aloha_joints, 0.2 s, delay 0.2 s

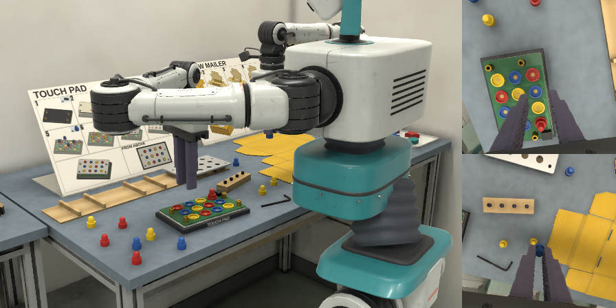R joints 102 41 -87 121 -77 94 -99, 358 -138 975, 0 0 -100, 0 -100 0, 12. L joints 88 44 -87 117 90 -92 -31, 394 161 901, 0 0 -100, 97 -23 0, 34. Torso joints 329. Base. Camera -446 1027 1354, 60 -74 -30, -78 -63 0
[1.544, 0.769, -1.520, 2.042, 1.568, -1.606, -0.536, 0.27, 1.785, 0.716, -1.526, 2.114, -1.338, 1.648, -1.726, 0.09, 0.329, 0.000, 0.000, 0.000]

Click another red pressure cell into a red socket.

[1.566, 0.936, -1.535, 1.986, 1.580, -1.602, -0.756, 0.27, 1.793, 0.714, -1.521, 2.110, -1.328, 1.655, -1.727, 0.00, 0.325, 0.000, 0.000, 0.000]
